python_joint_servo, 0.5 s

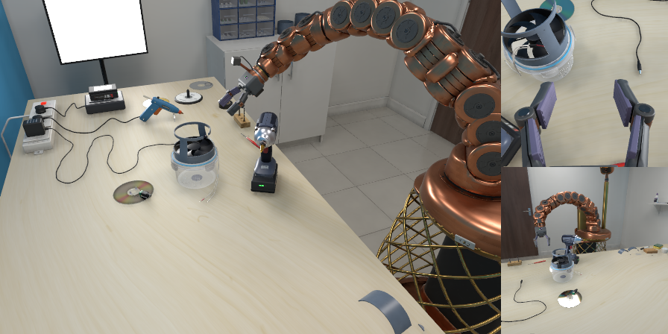R joints 47 19 15 14 -139 -19 -99, 536 -561 183, 78 3 -63, 4 -100 0, 66. Torso joints 569. Camera 870 489 674, -31 -77 -55, -93 37 1
arm.servo_j([0.822, 0.325, 0.271, 0.253, -2.432, -0.330, -1.736])
arm.gripper.move(0.066)
torso.move(0.569)

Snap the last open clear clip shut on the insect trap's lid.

arm.servo_j([0.824, 0.325, 0.269, 0.253, -2.434, -0.330, -1.732])
arm.gripper.move(0.096)
